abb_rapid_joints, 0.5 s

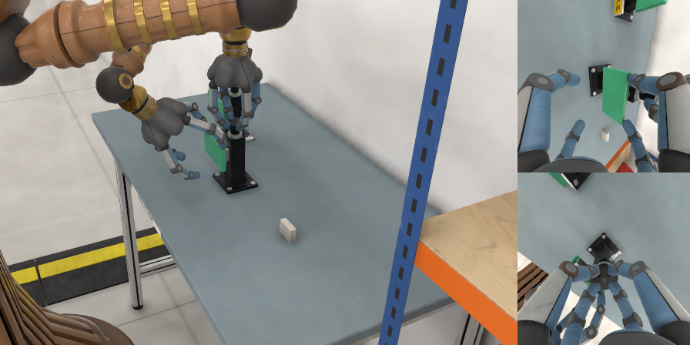R joints 33 104 -105 114 97 -71 165, 595 -70 182, 0 1 -100, 5 -100 -1, 22, tips 0 -21 179, 22 -1 178, 2 21 179, -20 1 178. L joints 2 96 -121 134 42 -97 5, 498 -72 123, 68 0 -73, 52 71 48, 121, tips 0 70 179, 70 0 179, 0 -70 179, -70 0 179. Torso joints 380. Base. Camera 45 -1270 826, 39 76 -52, 89 -45 2
T_ROB_R: MoveAbsJ [33.1,103.9,-104.7,114.0,97.2,-70.9,165.0], vmax, fine, tool0;
T_ROB_R: g_MoveTo 22.1;
T_ROB_R: Set_thumb [0.0,-20.5,178.7];
T_ROB_R: Set_index [21.5,-0.8,178.4];
T_ROB_R: Set_middle [1.9,21.2,178.6];
T_ROB_R: Set_ring [-20.4,1.3,177.9];
T_ROB_L: MoveAbsJ [1.7,95.9,-120.6,133.6,42.5,-96.5,4.7], vmax, fine, tool0;
T_ROB_L: g_MoveTo 121.0;
T_ROB_L: Set_thumb [0.0,70.3,178.9];
T_ROB_L: Set_index [70.0,0.0,178.8];
T_ROB_L: Set_middle [-0.1,-70.3,178.8];
T_ROB_L: Set_ring [-70.2,0.4,178.8];
Set_torso [380.3];
Set_base [0.0,0.0,0.0];

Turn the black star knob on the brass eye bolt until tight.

T_ROB_R: MoveAbsJ [33.1,104.0,-104.6,113.7,97.4,-71.1,165.3], vmax, fine, tool0;
T_ROB_R: g_MoveTo 29.5;
T_ROB_R: Set_thumb [0.0,-24.8,178.5];
T_ROB_R: Set_index [25.8,-1.1,178.2];
T_ROB_R: Set_middle [2.3,25.4,178.4];
T_ROB_R: Set_ring [-24.5,0.8,177.7];
T_ROB_L: MoveAbsJ [2.2,95.7,-120.4,133.3,43.0,-95.3,4.1], vmax, fine, tool0;
T_ROB_L: g_MoveTo 106.4;
T_ROB_L: Set_thumb [0.0,65.6,178.7];
T_ROB_L: Set_index [70.7,0.0,178.9];
T_ROB_L: Set_middle [-0.2,-70.6,179.0];
T_ROB_L: Set_ring [-64.2,-4.5,178.8];
Set_base [0.0,0.1,0.0];
